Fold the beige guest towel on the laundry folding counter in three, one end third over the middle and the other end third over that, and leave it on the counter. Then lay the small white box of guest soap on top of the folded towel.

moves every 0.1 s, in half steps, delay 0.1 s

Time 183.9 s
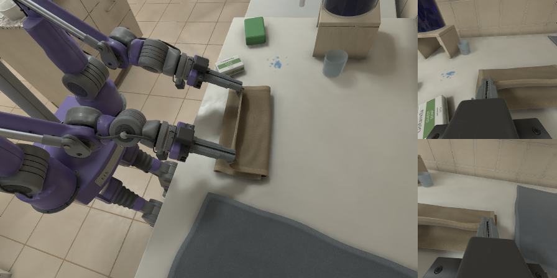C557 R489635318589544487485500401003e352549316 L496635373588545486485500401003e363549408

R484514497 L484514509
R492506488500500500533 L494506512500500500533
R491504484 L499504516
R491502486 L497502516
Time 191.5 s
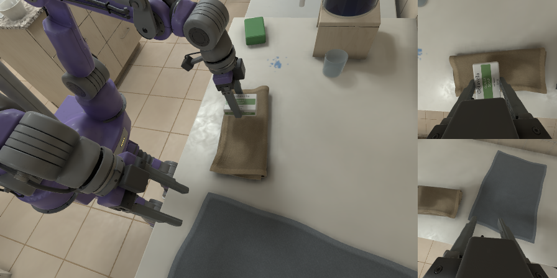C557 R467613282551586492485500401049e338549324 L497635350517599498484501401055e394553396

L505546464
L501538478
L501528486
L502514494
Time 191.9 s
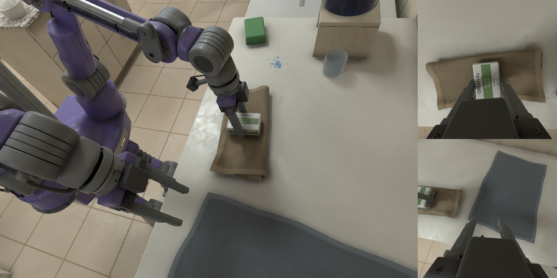C557 R467613282551586492485500401049e338549324 L497643345518598497482500402055e397555394

hold
hold
L500502500500500502519
L500502500
hold
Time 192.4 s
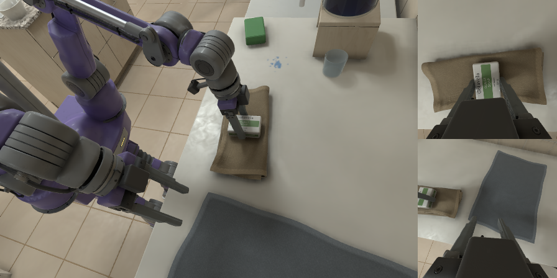C557 R467612282551586492485500401049e338549324 L498644344517598497482500402055e398555393

hold
hold
hold
L498492500
L490472502
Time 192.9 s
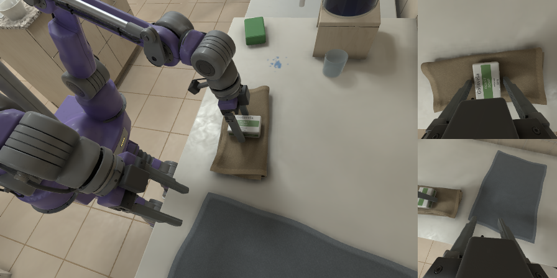C557 R467613282551586492485500401049e338549324 L498644344517599497482500402074e398555393

L480452509
L477434525
L480426543
L486430563
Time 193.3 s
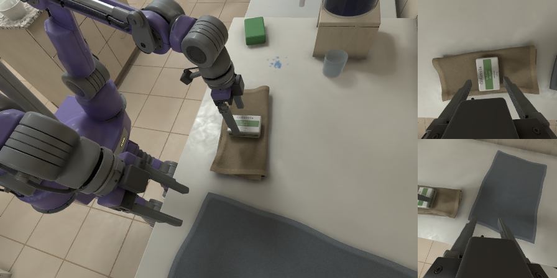C557 R467613282551586492485500401049e338549324 L494632348517599497482500402074e390552397

L491438572
L493446572
L494454562
L498466546
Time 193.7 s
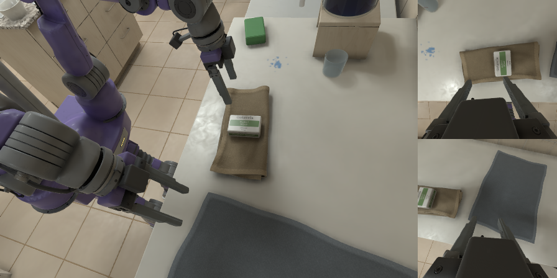C557 R467613282551586492485500401049e338549324 L492621361517599496482499402074e384551400

L497476532
L499488516
hold
hold
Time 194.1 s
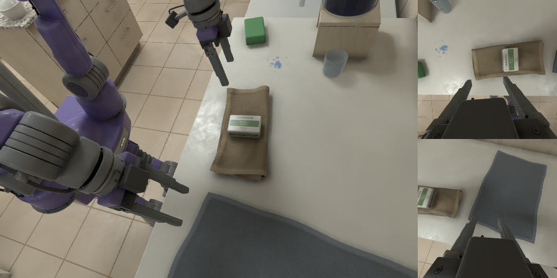C557 R467613282551586492485500401049e338549324 L491615369517599496482499402074e381550402

hold
hold
hold
hold
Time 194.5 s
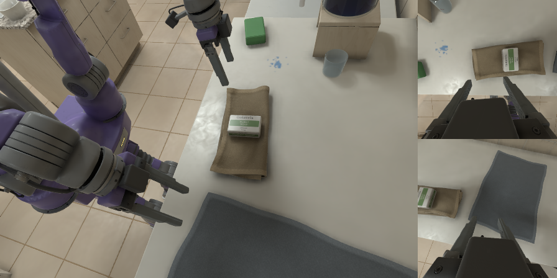C557 R468613282551586492485500401049e338549324 L491615369517599497482500402074e381550401

hold
hold
hold
hold
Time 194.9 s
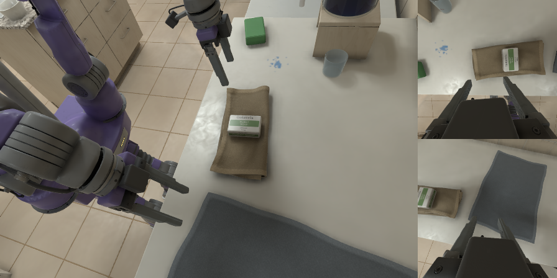C557 R467613282551586492485500401049e338549324 L491615369517599497482500402074e381550401

done
